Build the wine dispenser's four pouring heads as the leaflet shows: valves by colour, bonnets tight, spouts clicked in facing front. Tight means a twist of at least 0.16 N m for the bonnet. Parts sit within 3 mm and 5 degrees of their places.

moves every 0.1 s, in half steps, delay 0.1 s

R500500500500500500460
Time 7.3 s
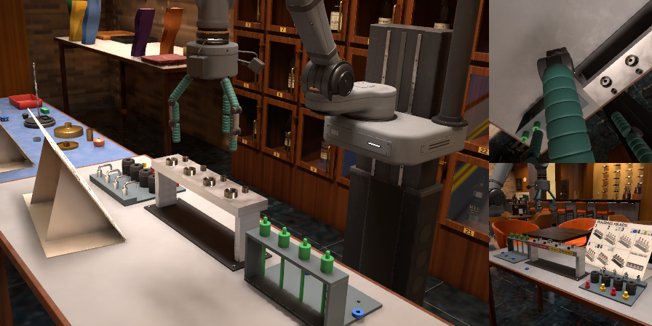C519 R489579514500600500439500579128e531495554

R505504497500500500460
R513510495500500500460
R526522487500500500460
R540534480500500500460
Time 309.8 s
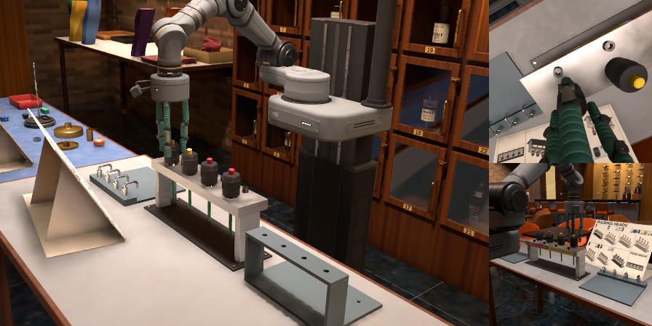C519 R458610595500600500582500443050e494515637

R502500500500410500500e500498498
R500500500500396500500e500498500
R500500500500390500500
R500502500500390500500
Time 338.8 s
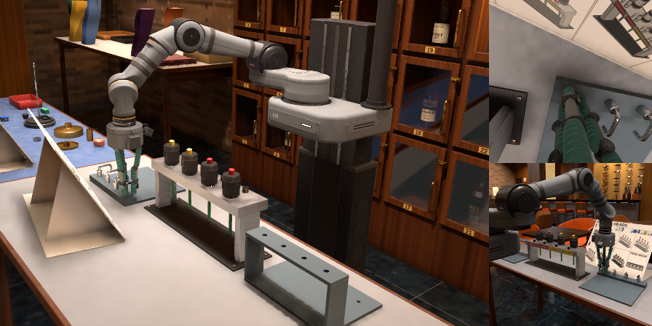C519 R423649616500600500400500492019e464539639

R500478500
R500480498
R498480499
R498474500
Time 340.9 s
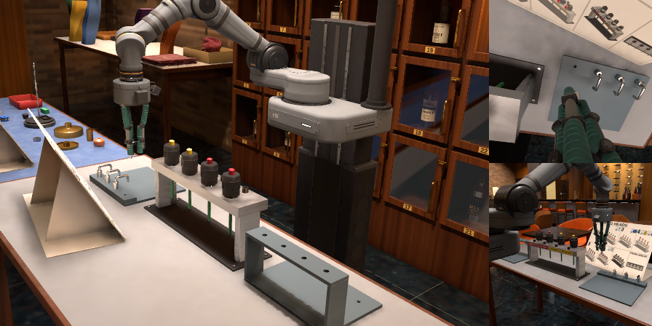C519 R430616617499600499400499492019e475515644

R575452504
R577458501
R578462497
R578468481
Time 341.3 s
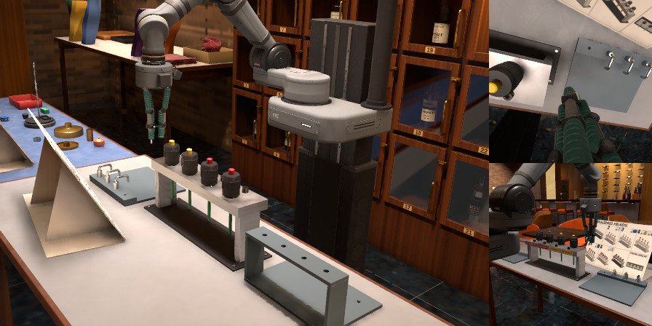C519 R445605618499600499400499492019e489504649

R575476463
R570488441
R566498426
R567500415
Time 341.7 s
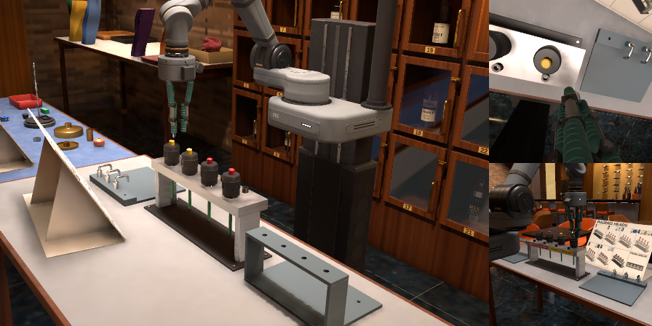C519 R464600608499600500400499492019e500499645

R569496415
R568496417498500499500
R566498419e519512454
R566500417
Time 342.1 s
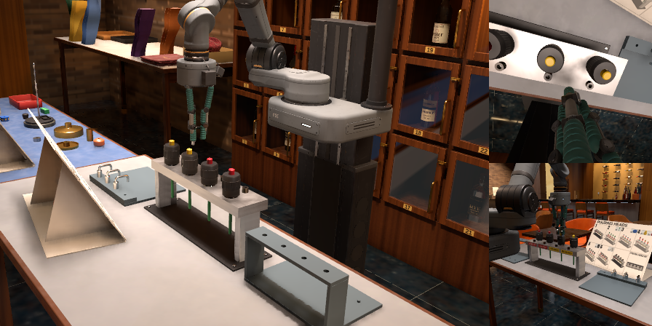C519 R479599590500600500400500492019e505500635

R566498417
R565498416
R564498418498498499500
R559500423
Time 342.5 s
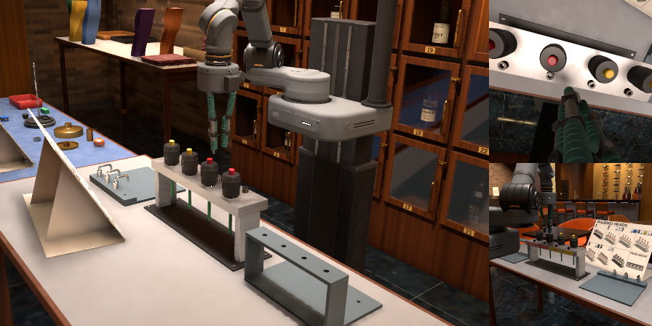C519 R493599571500600500400500492019e508502622

R554500429498500499500
R547504434e515524451
R543506440
R533508452
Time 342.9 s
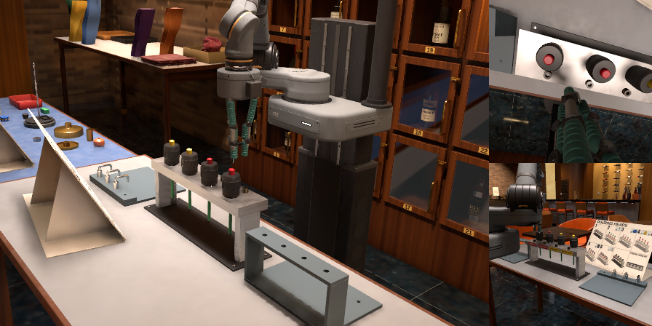C519 R504599558501600499400501492019e511506613

R522510466
R512514481
R506516490
R503518497
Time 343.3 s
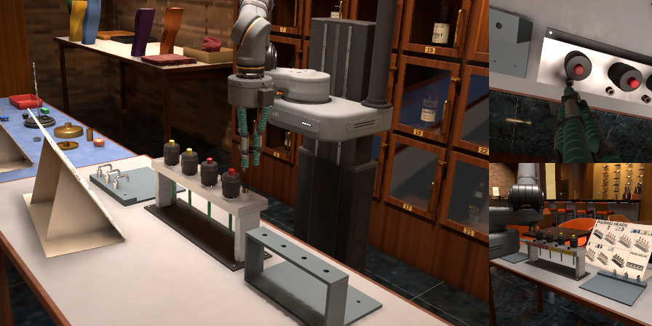C519 R509601550501600499400501492019e513509606

R502520500
R500522498
R500522498
R500520500
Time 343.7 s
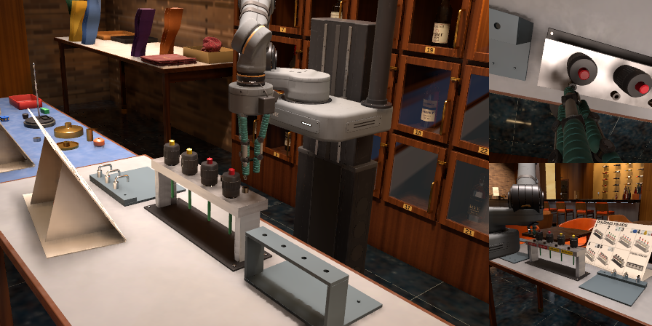C519 R509607549501600499400501492019e513512604

R500516500
R500508500
hold
hold
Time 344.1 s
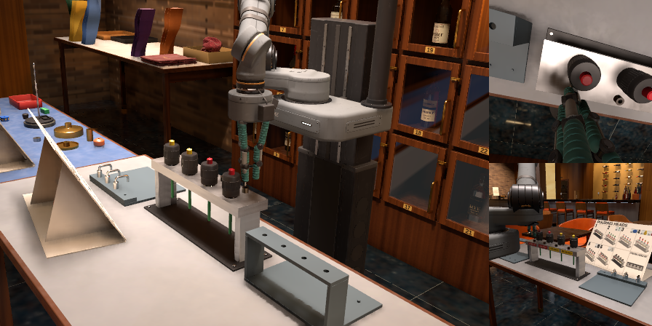C519 R509609549501600499400501491019e513513604

R502502501
R502504501
R502506500
R500506500
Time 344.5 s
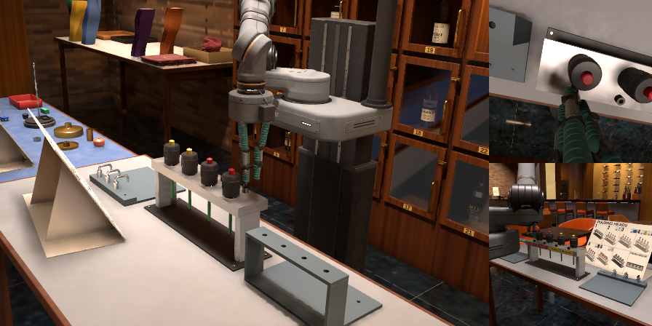C519 R510610549501600499400501491019e513513604

hold
hold
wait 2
R498502500
R498504500
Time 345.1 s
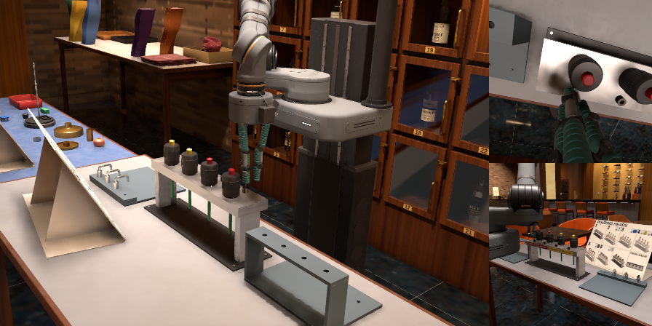C519 R510611549501600499400501491019e513513604

R500506500
R500506500
R500508500
hold
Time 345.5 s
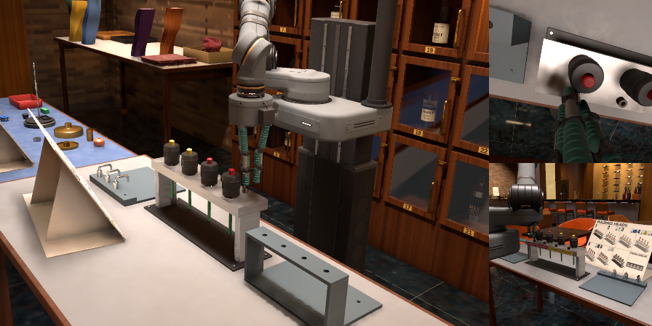C519 R510612549501600499400501491019e513514604

hold
hold
R498502499
R498506499
R498508500
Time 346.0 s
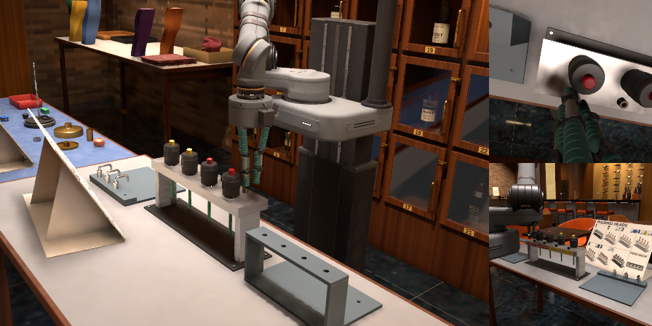C519 R510613549501600499400501492019e513514603

R498508500
R500506500
R500508500
R500508500
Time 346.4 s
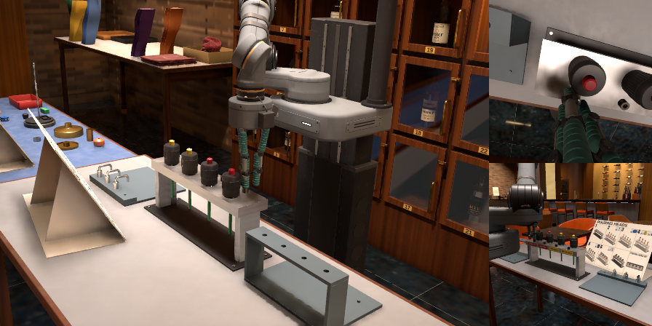C519 R510614549501600499400501492019e513514603

R500510500
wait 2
R500506500
R500502500
R500498500
R500494500
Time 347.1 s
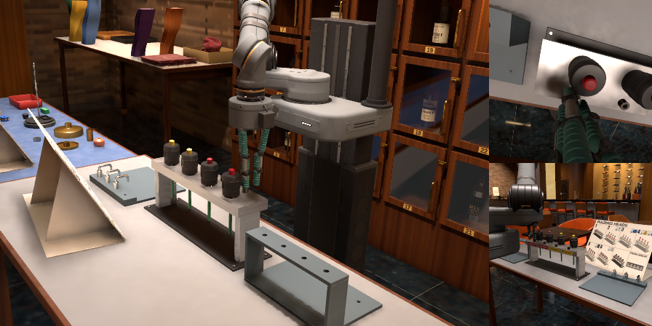C519 R510614549501600499400501492019e513514603

R500492500
hold
R500490500
hold
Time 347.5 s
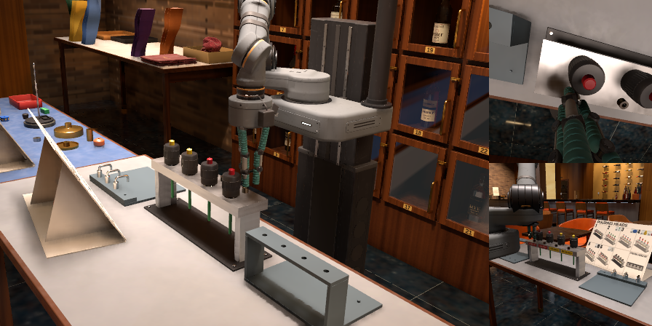C519 R510612549501600499400501492019e513514603

hold
hold
hold
R500496502
R500492500
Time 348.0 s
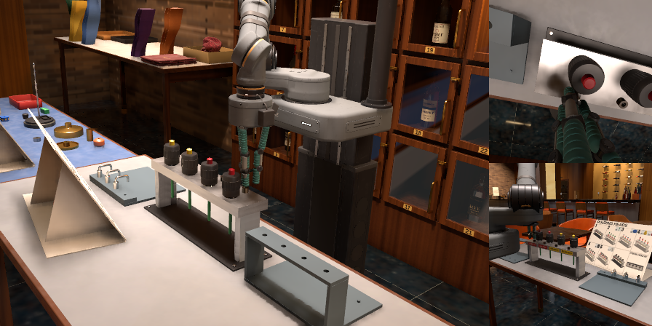C519 R510612549501600499400501491019e513513603

R500492500
R502492500500500502500
R502492500499500502500
hold
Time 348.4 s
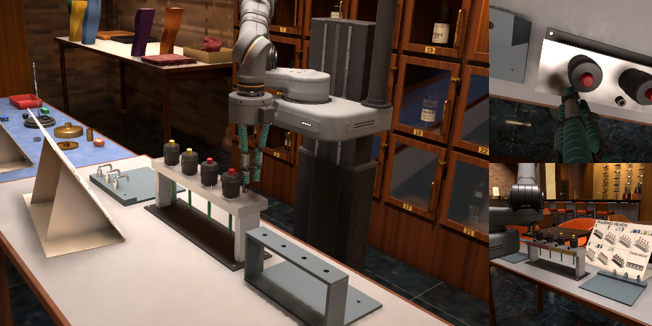C519 R510611549501600499400500492019e513513604

R500498502
hold
R500502500
R500504500
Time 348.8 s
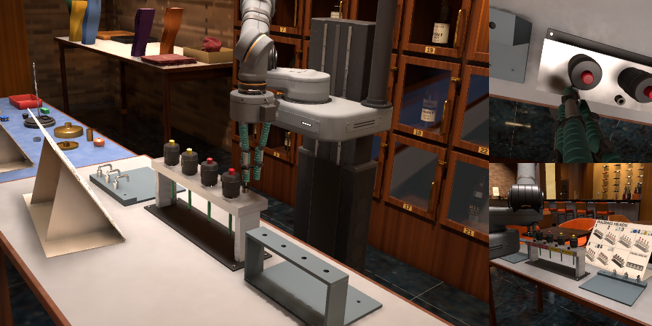C519 R510610549500600498400500491019e513512604

hold
hold
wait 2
R498500499
R498502499
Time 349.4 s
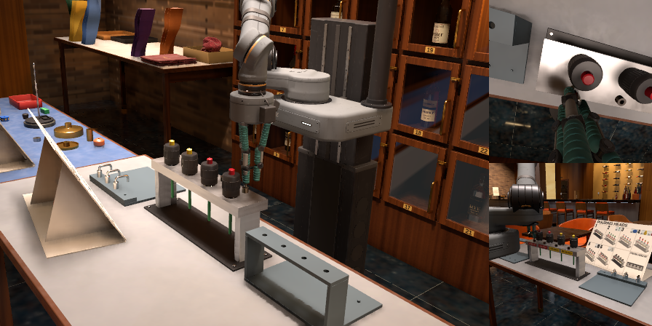C519 R510611549500600498400500492019e513513604

R500506500
R500508500
R500508500
hold
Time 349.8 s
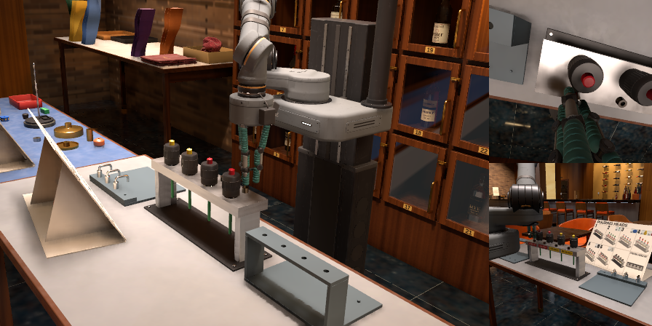C519 R510612549500600498400500491019e513513604

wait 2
R500502500
R500506500
R498508500e500510502
R498508500
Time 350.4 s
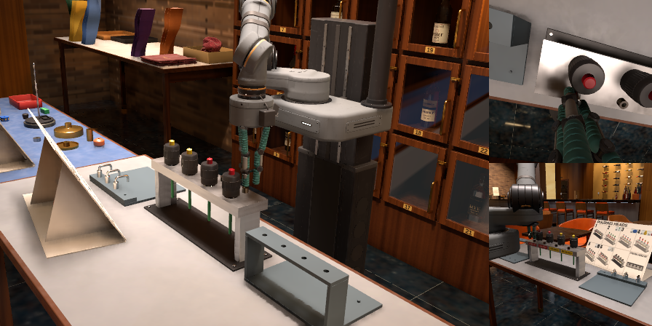C519 R510613549500600498400500491019e513514604

R498508500
R498510500
R498512500
R498514500
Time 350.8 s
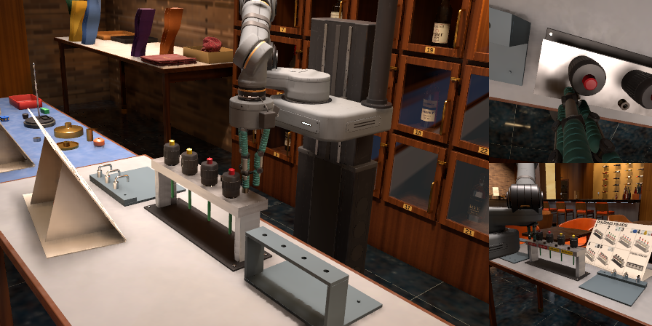C519 R510614549500600498400500492019e513515604

R498518500
R498520500
hold
hold
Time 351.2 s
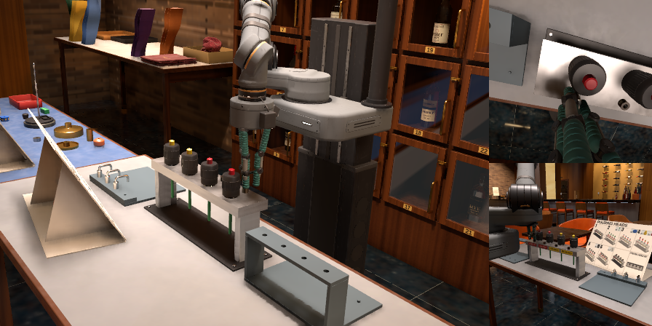C519 R510614549499600498400499492019e513515603

R498514500
R498510500
R498506500
R498502500
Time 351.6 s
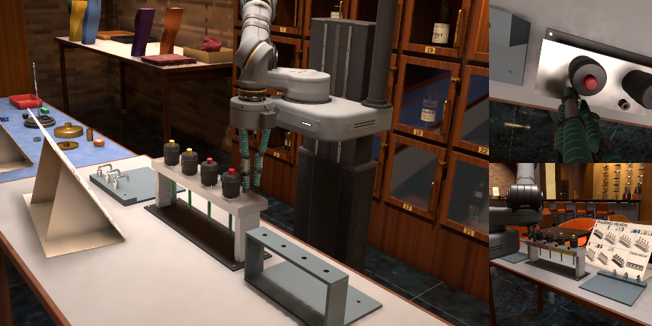C519 R510614549500600498400499491019e514515604

R498500500500500500500
R498498500
R498496500
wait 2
R498500500500500500514
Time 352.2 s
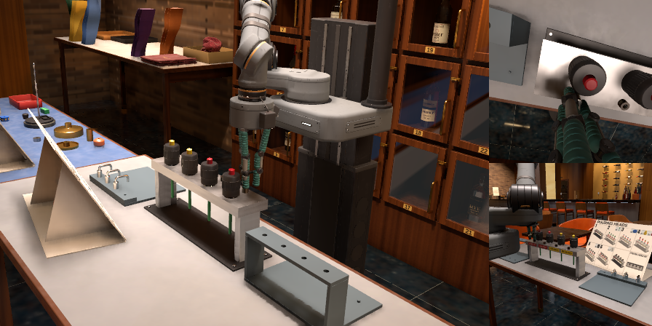C519 R510613549500600498400500491019e513514604

R500504500500500500508
R500504500
hold
R502498501
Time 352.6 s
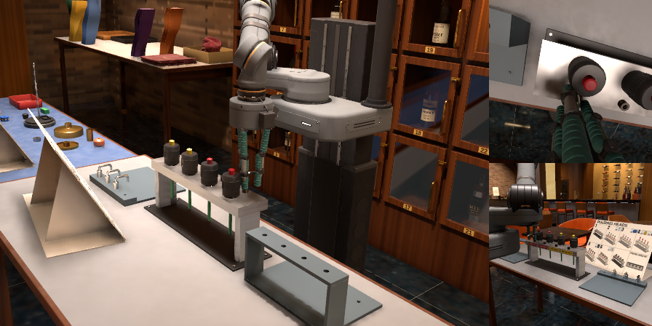C519 R510614549500600498400500491027e513515604

R502496500
R500490500
R500482500
R500468500
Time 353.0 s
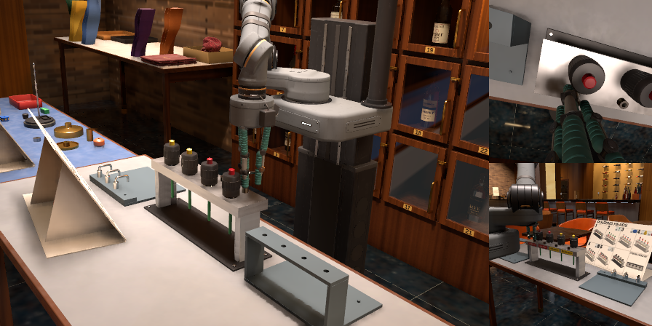C519 R510612549500600498400500491027e513514604

R500458500
R502454500
R500458500
R500468500
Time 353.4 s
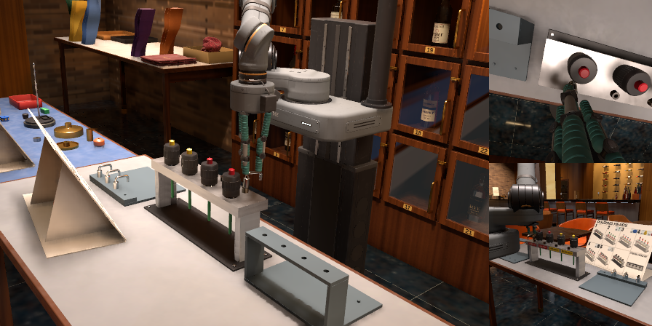C519 R510602549500600497400499491027e513509607

R500478500
R500488498
hold
hold
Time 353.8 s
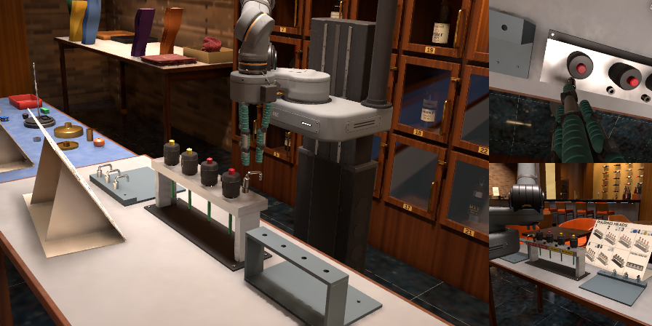C519 R510599549500600498400500491027e513508607

hold
R504508501499504504505
R506516500498510509500
R509520502499514511500
R508522500499514511497
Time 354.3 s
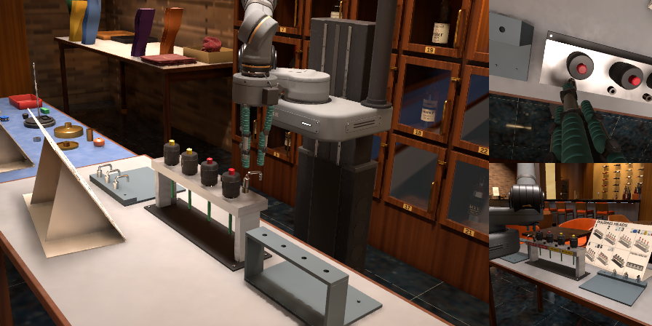C519 R510601549497600497400496495032e515508607

R504520501
R500520500499502502500
R498520500
R498520500
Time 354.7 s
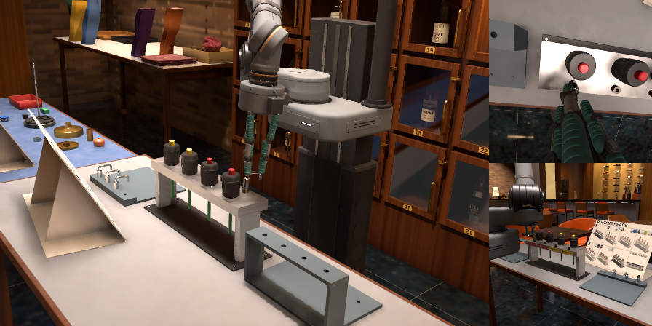C519 R511605549491600497400491501029e517510606

R498518499
R498518499e501516496
R496518499
R496518499
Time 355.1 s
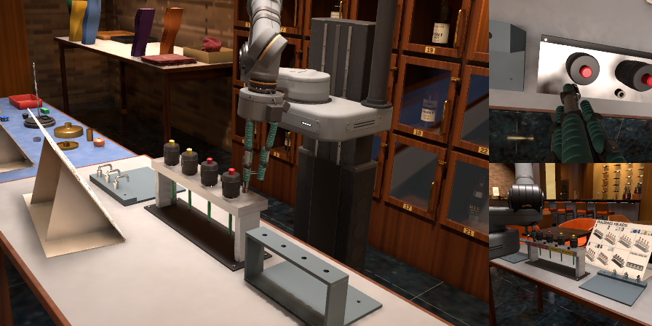C519 R511610549491600497400491502029e517512605

R498518500
R500516500
R500508500
hold
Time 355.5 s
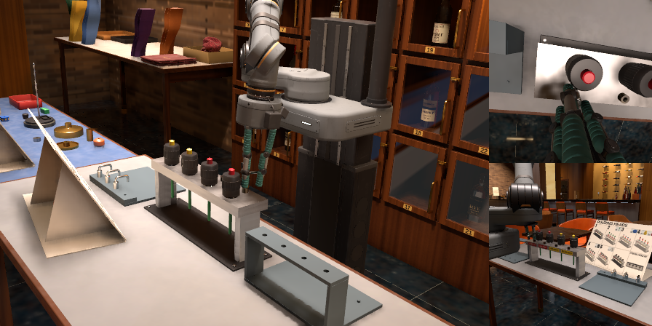C519 R510614549491600497400491501029e517514604

hold
R500500500500500500494
hold
R502500500
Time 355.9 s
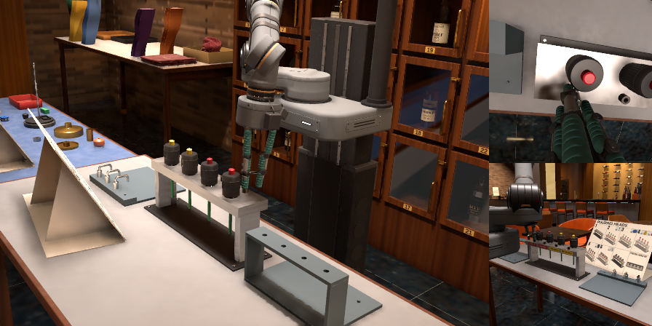C519 R510614549491600497400491501024e517514604

hold
R500500500500500500490
hold
hold
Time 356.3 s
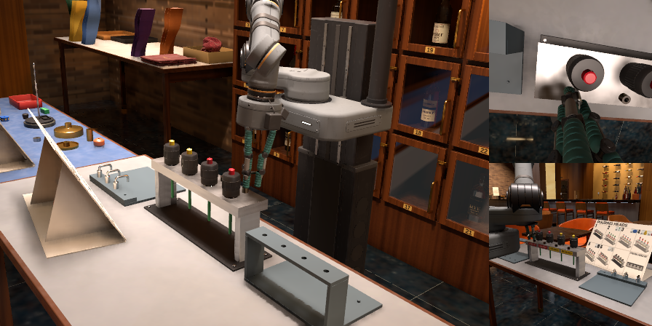C519 R511614549491600497400491501020e517514604

hold
hold
R500500500500500500505
hold
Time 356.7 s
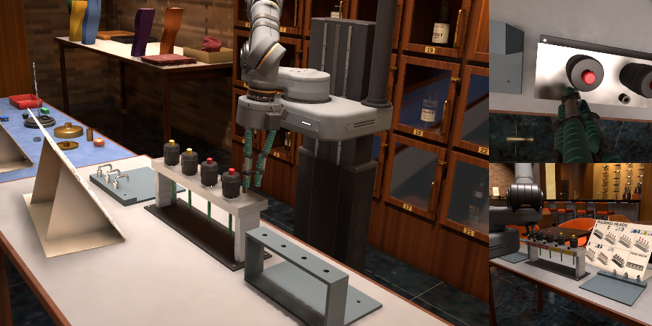C519 R510614549491600497400491501019e517514604

hold
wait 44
R500500500502498500500
R500498500501496498500
R498492500501494496500
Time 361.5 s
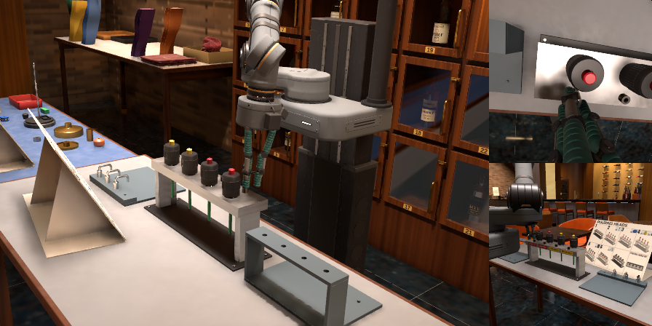C519 R510614549492600497400492500019e517514604

R498486500500492494500
R496482501500490492500
R496482501502490491500
R496482501502492493500
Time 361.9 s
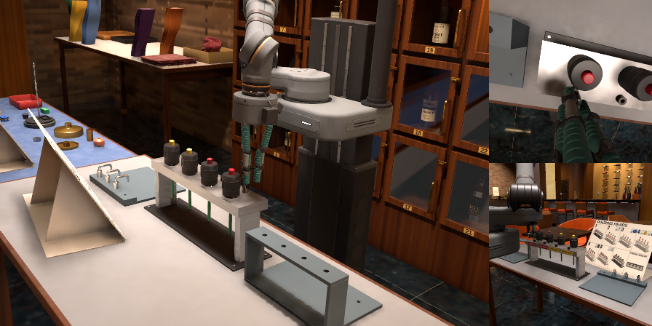C519 R510611549497600497400497494019e515513605

R500484500501494496500
R500490500
R500494502
R500500502
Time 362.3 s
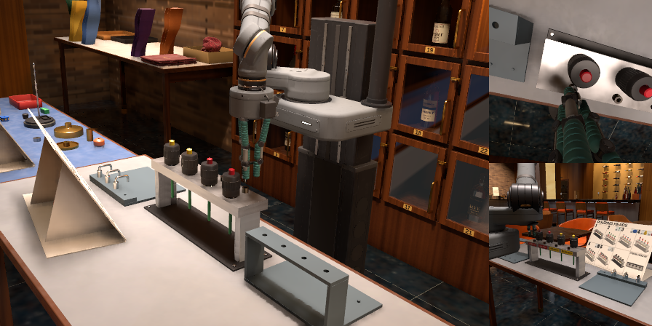C519 R510608549500600498400500490019e513512605

R500506500
R500510500
R500510500
R500510500
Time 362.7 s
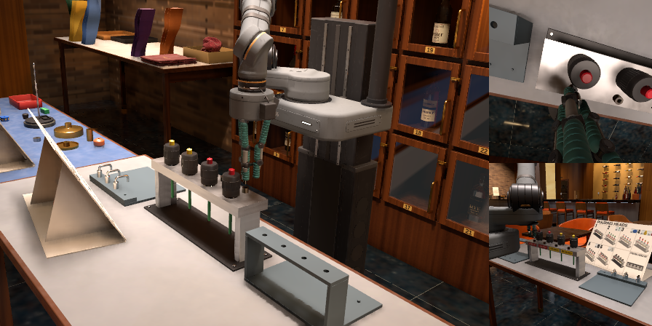C519 R510609549500600498400500490019e513512605

R502508500
R502506500
R500504500
hold
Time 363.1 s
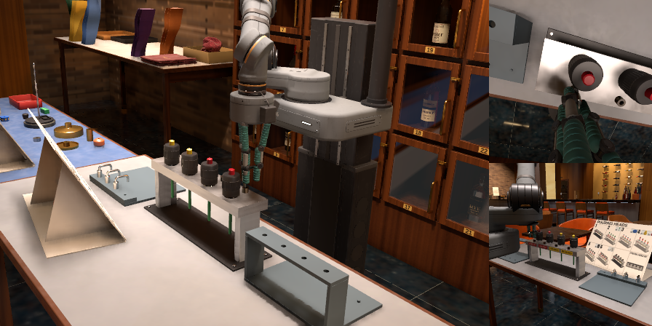C519 R510611549500600498400500490019e513513604

hold
R500500500
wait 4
R500502498
R500506498
R502508500
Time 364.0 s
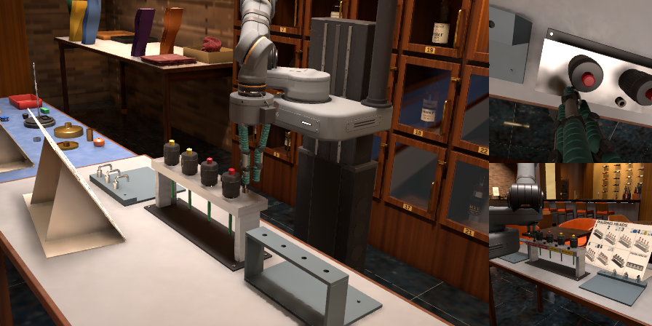C519 R510611549500600498400500490019e513513604

R500508500
R500506500
R500504500
R500504500
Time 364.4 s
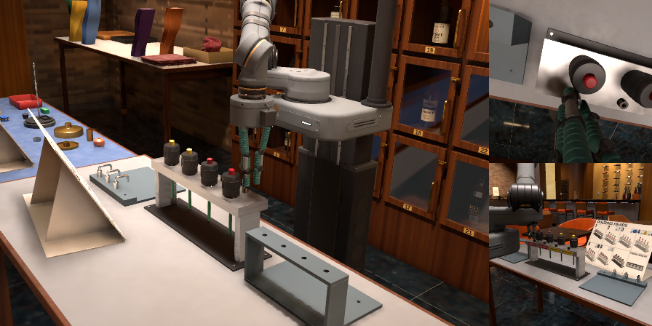C519 R510613549500600498400500490019e513514604

hold
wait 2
R500502502
hold
R500502500
